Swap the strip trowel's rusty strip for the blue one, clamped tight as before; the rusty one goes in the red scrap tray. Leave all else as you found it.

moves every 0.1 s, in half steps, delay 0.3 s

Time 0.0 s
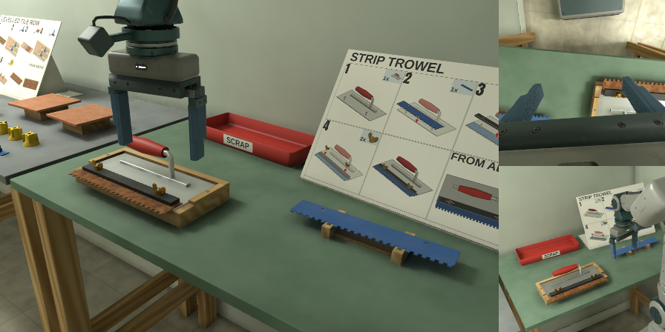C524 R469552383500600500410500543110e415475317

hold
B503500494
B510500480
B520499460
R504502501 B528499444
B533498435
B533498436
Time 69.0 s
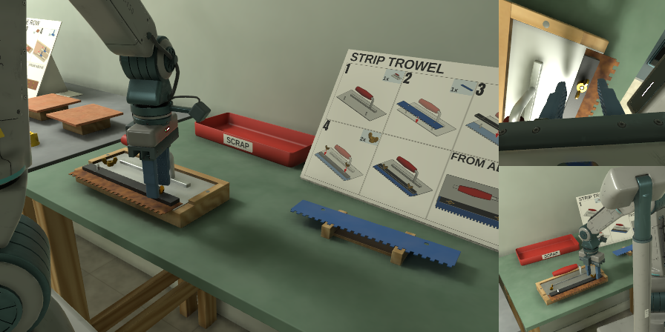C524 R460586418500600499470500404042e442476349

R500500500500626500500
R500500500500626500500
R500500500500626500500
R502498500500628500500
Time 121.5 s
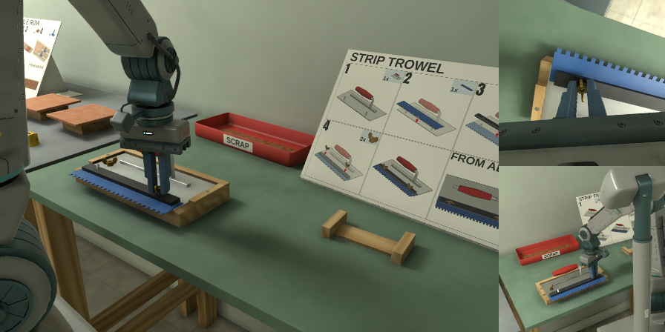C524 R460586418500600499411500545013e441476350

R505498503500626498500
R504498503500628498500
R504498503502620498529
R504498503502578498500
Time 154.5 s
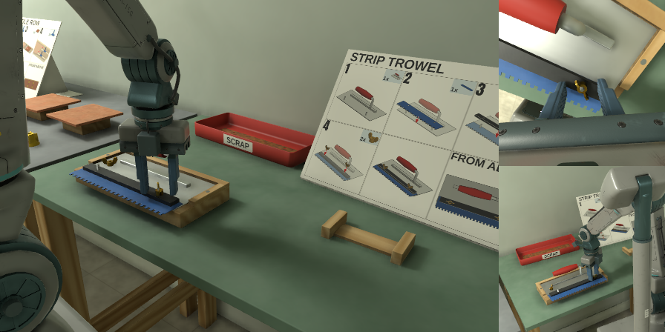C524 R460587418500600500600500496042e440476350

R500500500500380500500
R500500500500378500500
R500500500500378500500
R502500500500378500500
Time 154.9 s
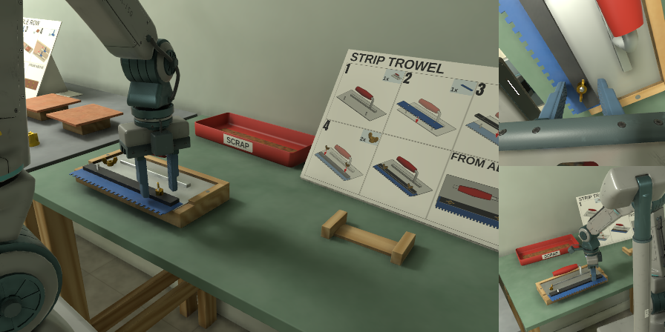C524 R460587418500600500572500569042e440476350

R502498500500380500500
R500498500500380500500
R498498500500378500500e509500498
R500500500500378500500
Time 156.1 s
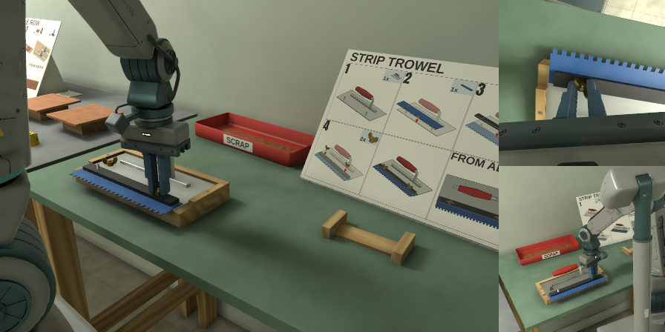C524 R460586418500600500411500546013e441476350

hold
hold
R500500500500500500522
hold
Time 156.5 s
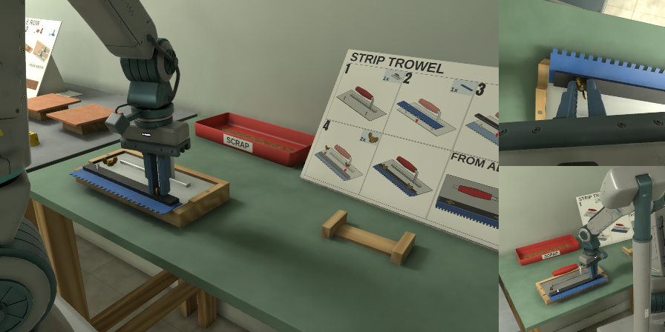C524 R460586418500600500406500534012e441476350

hold
hold
hold
hold
R495474503498494502500
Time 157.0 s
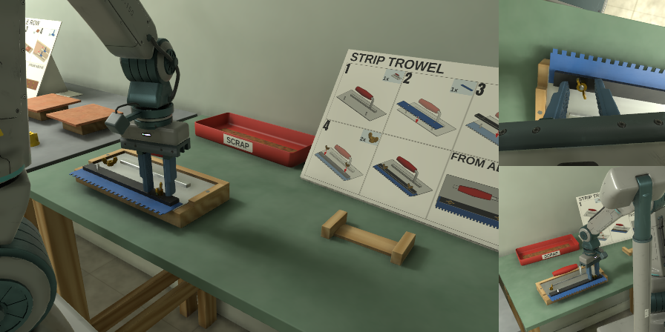C524 R460586418500600500406500534034e441476350

R490454510498482502503
R468460526500454500500
R445484542500424500494
R425496556500398502500
R418498565500386502497
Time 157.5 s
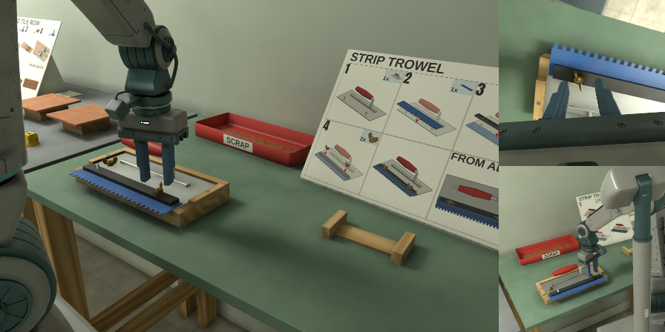C524 R457580421500600500402500520037e439475348

R413498568500380500500
R410500570502380500500e550522567
R412500570502382502500
R423500568502388502497
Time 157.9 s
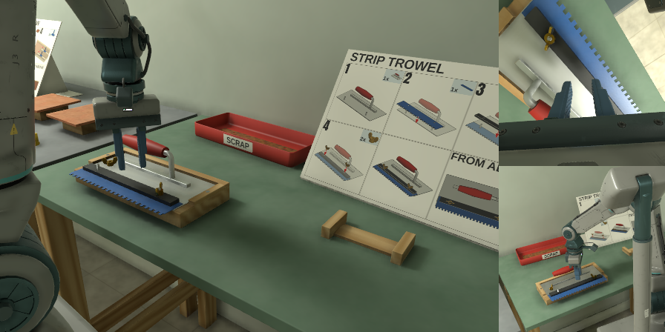C524 R441579433500600499416499445027e445477357

R446500565502398500500
R472500558502410500500
R498498551500428500500
R512498541500446500500
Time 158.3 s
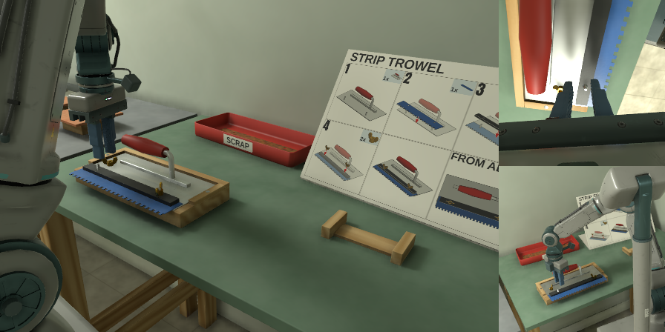C524 R425579447500600499481499402024e455484373

R511498525502470500500
hold
hold
hold
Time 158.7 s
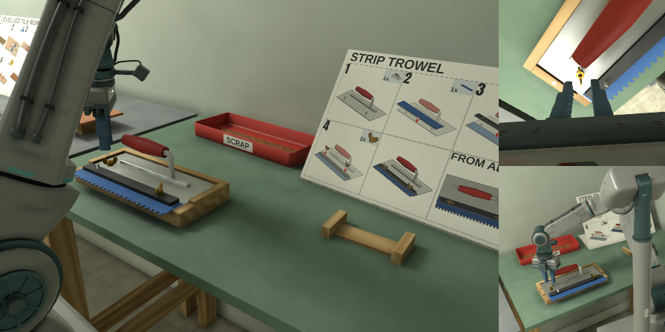C524 R426579456500600499521499402024e461490381

R498516498
R497532495500502500500
R496544497
R498542498
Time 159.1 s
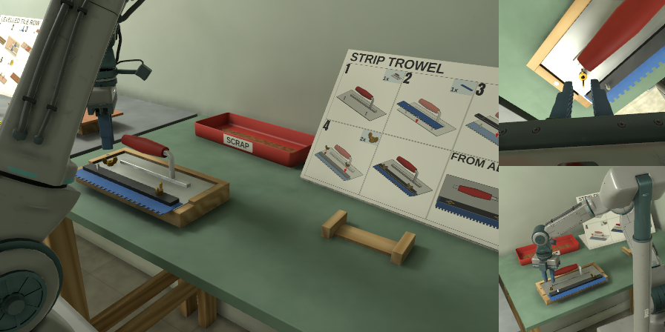C524 R426580456500600500521500402024e461490381

R500530498
R500516498
R500506500
hold
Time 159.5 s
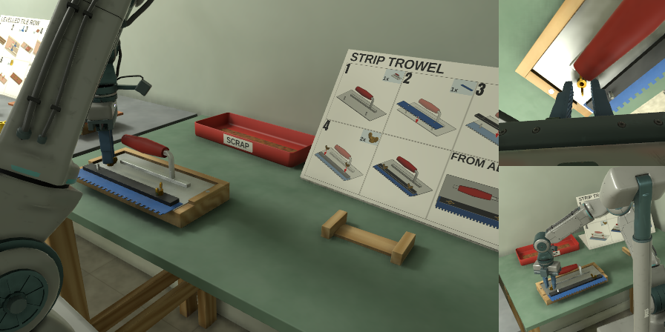C524 R425588455500600500521500402024e461492384

hold
R500500500500500500484
hold
hold
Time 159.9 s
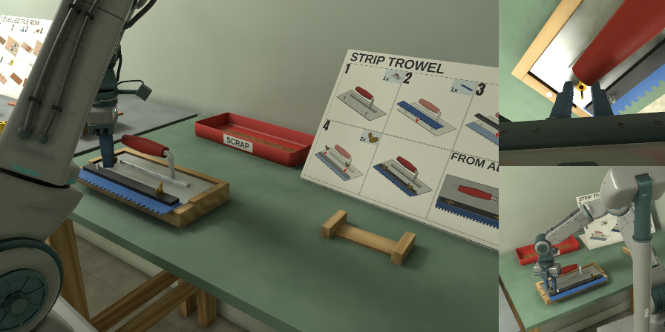C524 R425589455500600500521500402024e461492385

hold
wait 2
R500476498
R501456496500496500500
R495448483500472500500
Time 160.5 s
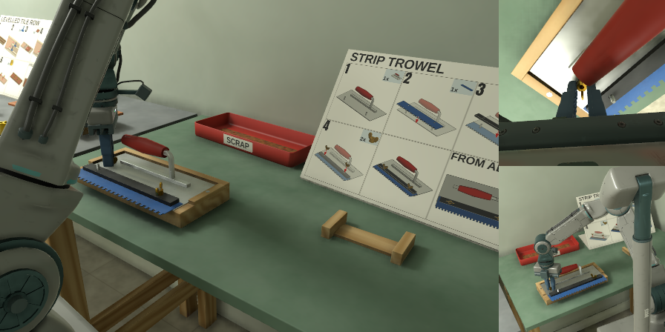C524 R425589455500600500521500402013e461492385

R490456469500448500500e513488468
R486470458500432500500
R486484456500428500500
R489494463500438500500
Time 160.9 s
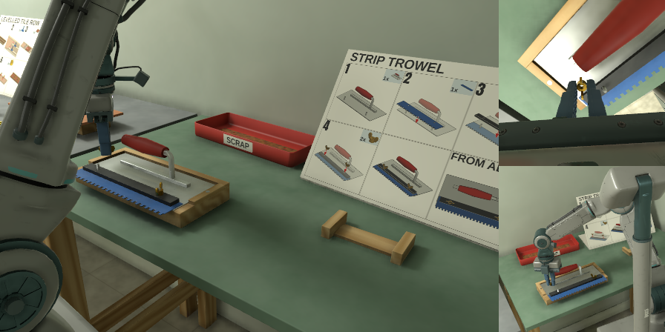C524 R424580452500600500538500408013e462489379

R491496472498452502500
R495498483498472502500
R499500494500490500500
hold
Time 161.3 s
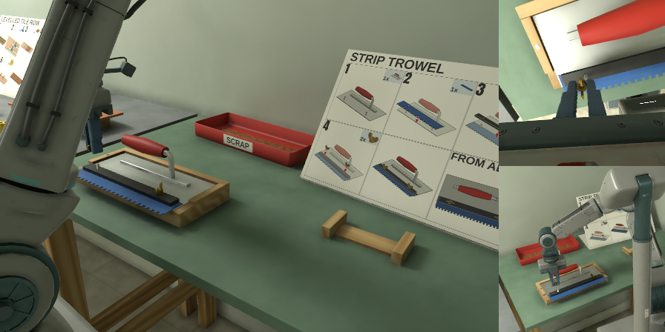C524 R422577444500600500574500433013e465488374

hold
R502514500
R504528501
R506532501
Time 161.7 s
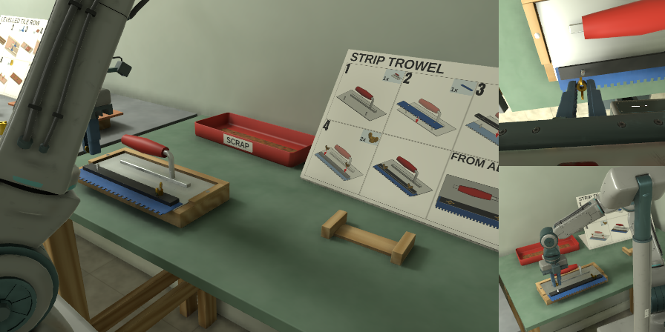C524 R422577444500600500577500436013e465488374

R506528501
R504522501
R502516500
R500512498
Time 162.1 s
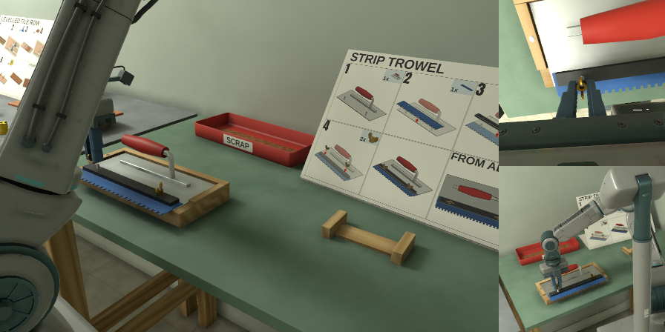C524 R423583444500600500577500436013e467489376

hold
hold
R500502498498550500500
R500500498498600500500
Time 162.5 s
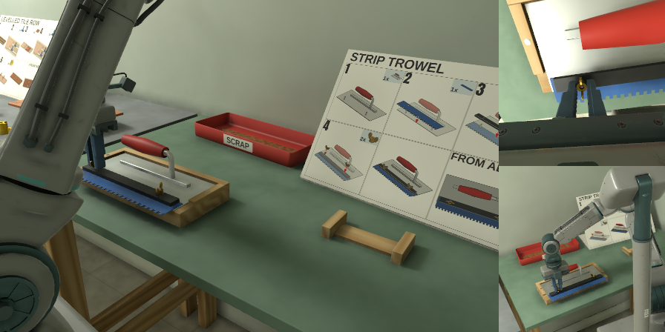C524 R423585444500600500577500436013e467490377

R500500498500626500500
R500500498500628500500
R503500496498628500500
R503500496498626500500
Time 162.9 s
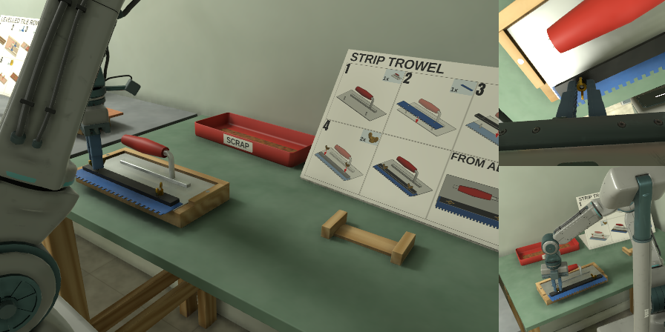C524 R423585444500600500532500405013e460486375

R501500496498628500500
R503500496498628500500
R503500496498628500500
R503500496498628500500
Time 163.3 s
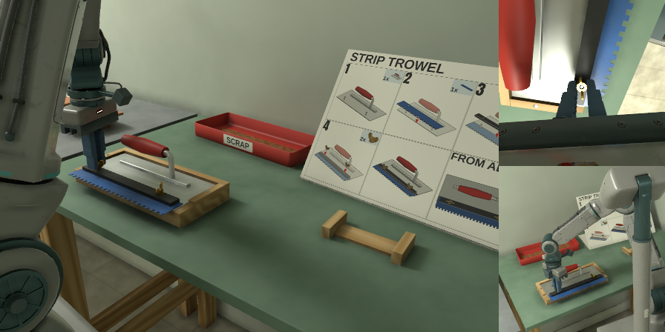C524 R423585444499600500446500416013e450483372

R501500496498628500500
R501498496498628500500
R501498496498628500500e484498497
R501498496498628500500
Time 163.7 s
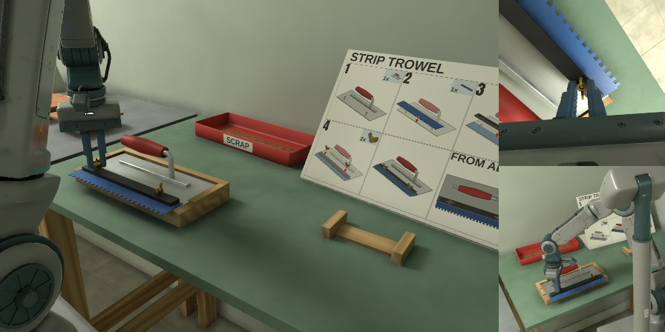C524 R423585444500600501400500490013e444481371

R500498498500626500500
R498498498500626500500
R498498498500626500500
R498498500500618500529
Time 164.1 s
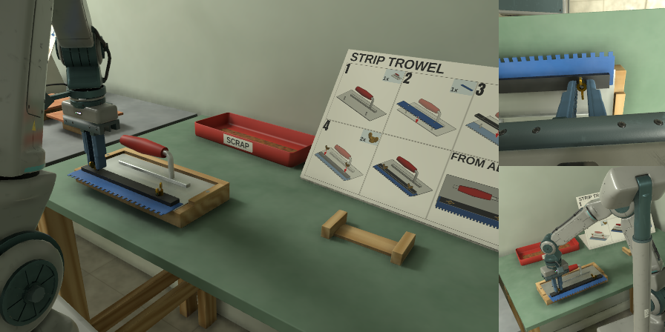C524 R423585444500600500431500572013e440481371

R498498500500578500500
hold
hold
R502500500500492500500
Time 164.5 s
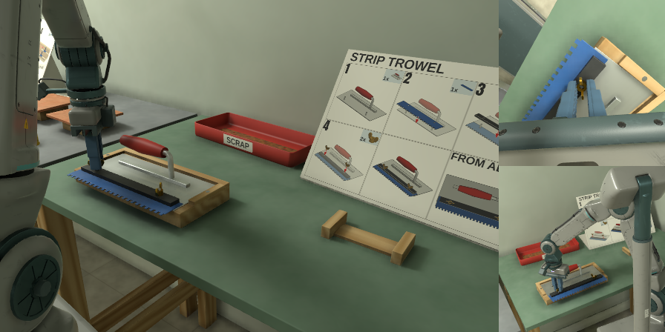C524 R423585444500600500500500600041e437480370

R502500502500450500500
R502500502500404500500
R502500502500378502500
R502500500500374500500
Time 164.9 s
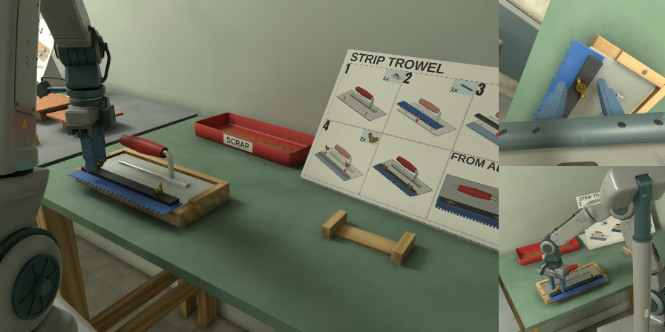C524 R423585444500600500490500599042e438481370

R500500500500374500500
R498500500500374500500e525504505
R500500500500374500500
R502500500500374500500
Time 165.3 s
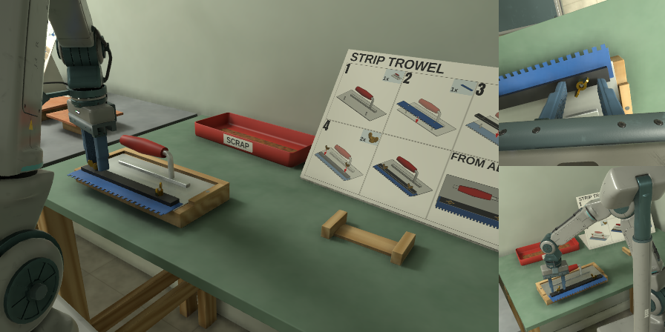C524 R423585444500600500417500556042e441481371

R500500498500374500500
R500502500500374500500
R500502500500374500500
R500500500500374500500
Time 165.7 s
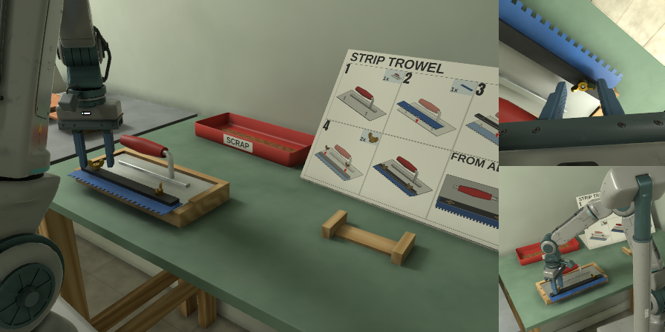C524 R423585444500600500405500470042e446482372

R502498500500374500500e539512508
R500498500500390500466
R500500500500472500500
R500500500500564500500
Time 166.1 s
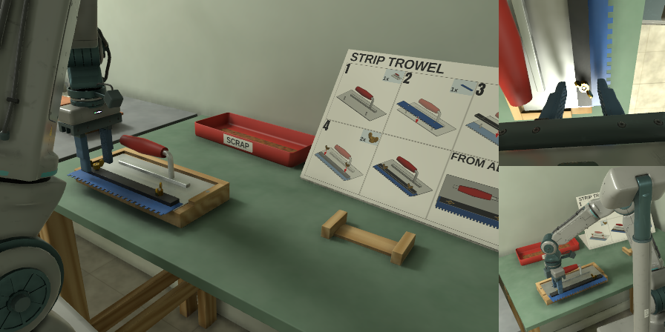C524 R423585444500600500464500407042e452484373

R500500500500616500500
R500500500500628500500
R500500500500628500500
R500500502500628500500
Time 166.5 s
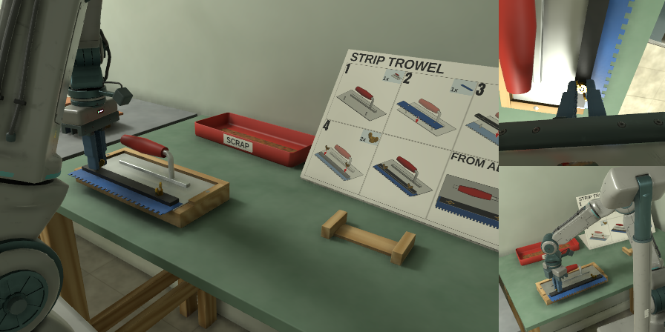C524 R423585444500600500446500416012e451483373

R502500500500626500500
R502500500500626500500
R502500500500626500500
R502500500500628500500
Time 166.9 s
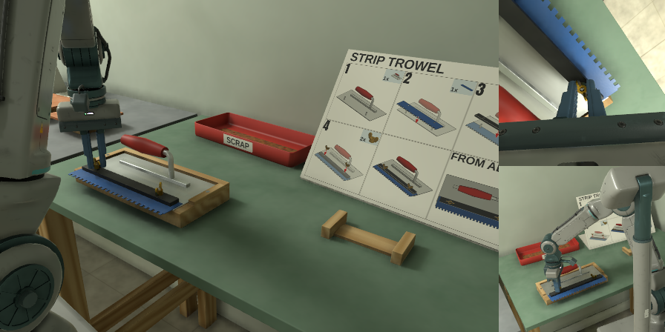C524 R423585444500600500400499491012e444482371

R502500498500628500500
R504500499498626500500
R504500499498626500500
R504498501498618500530
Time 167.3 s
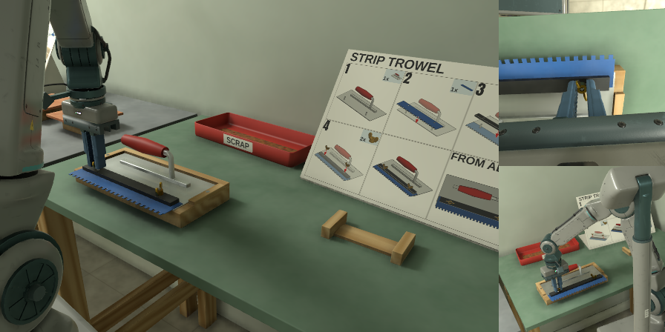C524 R423585444499600500431499572012e440481371

R504498501500578498500
hold
hold
R500500500500500500500
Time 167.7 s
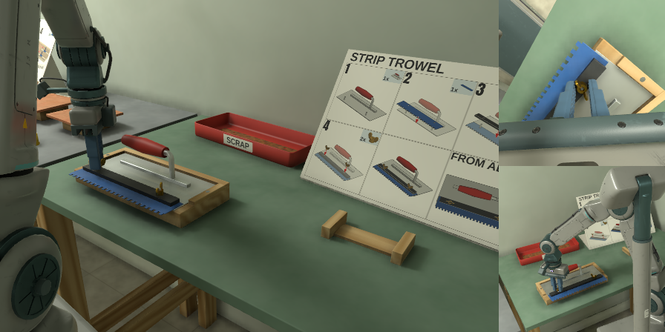C524 R423585444499600500501500600042e437481370

hold
hold
R500500498500450500500
R498502498500400500500e520502502
R498502498500374500500
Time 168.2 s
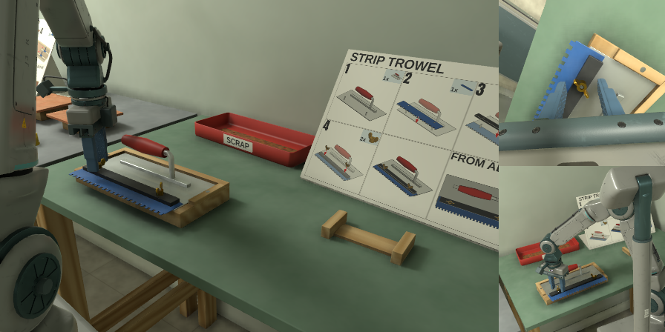C524 R423585444500600500503500600042e437481370

R500502500500374500500
R500500500500374500500
R500500500500374500500
R500500500500374500500
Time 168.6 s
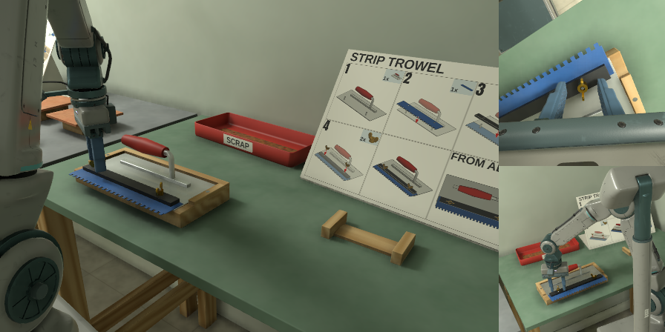C524 R423586444500600500432500573042e441481371

R500500500500374500500
R500500500500374500500
R500500500500372500500
R500500500500374500500e535508507
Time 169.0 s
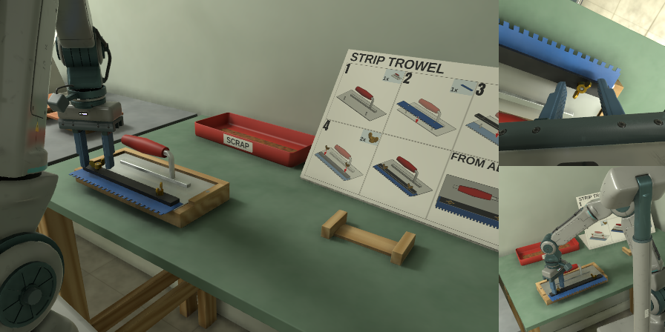C524 R423586444500600500400500492042e444482372

R500500500500374500500
R502500498500374500500
R500500498500390500465
R500498500500474500500
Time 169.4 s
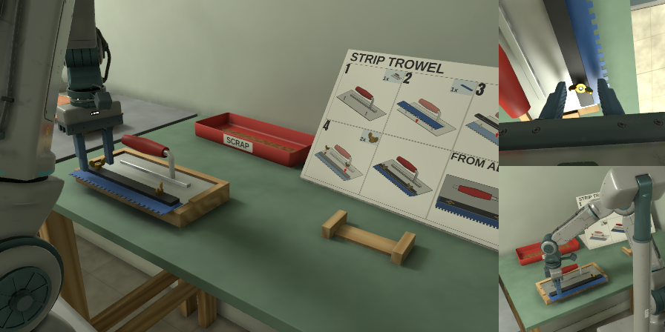C524 R423586444500600500444500417042e451483373

R500500500500564500500
R500500500500616500500
R500500500500626500500
R500500498500628500500
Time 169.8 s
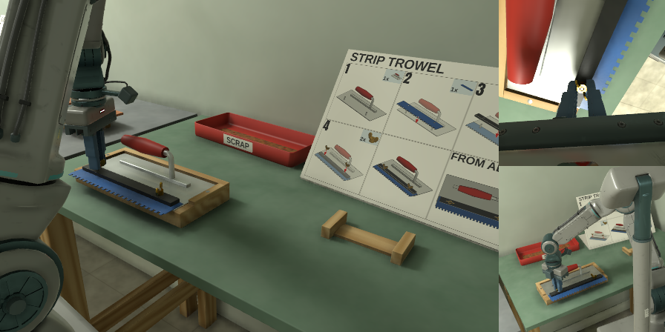C524 R423586444500600500465500406012e452484373

R500500498500628500500
R500500500498628500500
R500500500498626500500
R500500500500626500500
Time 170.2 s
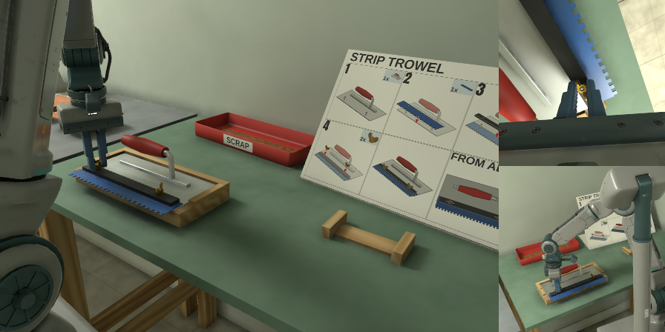C524 R423586444500600500405500469012e445482371

R502500500500626500500
R502500500500626500500
R502500500500626500500
R502500500500626500500
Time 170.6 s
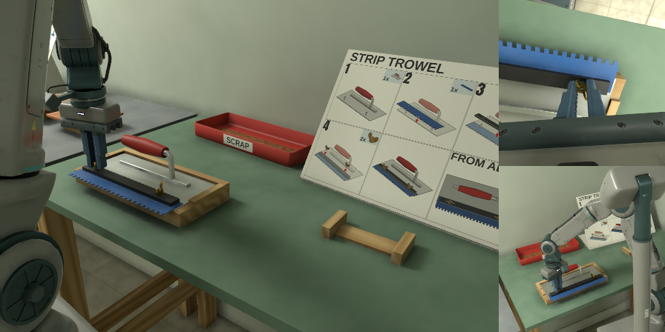C524 R423586444499600500416500555012e441481371

R502500500500618498530
R502500500500578498500
R502498498500532500500
hold
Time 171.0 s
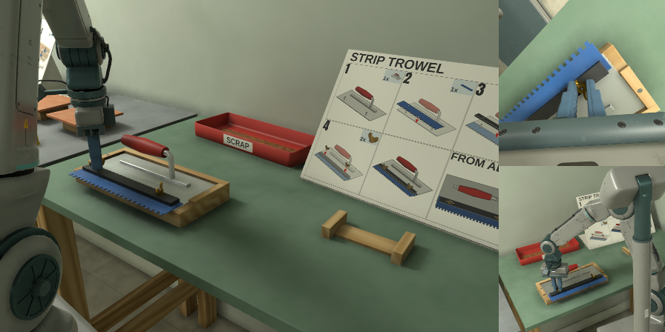C524 R423586444500600500489500599012e437481371

R500500500500492500500e510502502
R498502500500450500500
R500500500500404500500
R500498500500378500500
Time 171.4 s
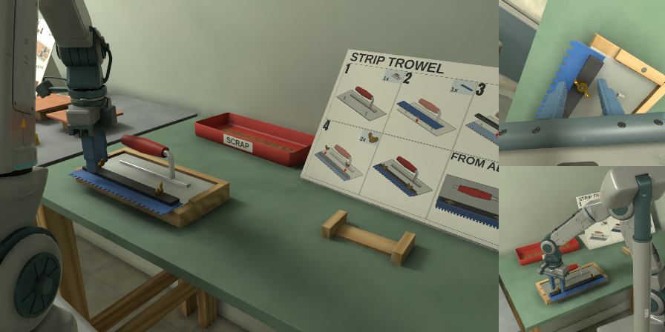C524 R423585444500600500501500600042e437480370

R500500500500374500500
R500502500500374500500
R500500498500374500500
R500500500500372500500
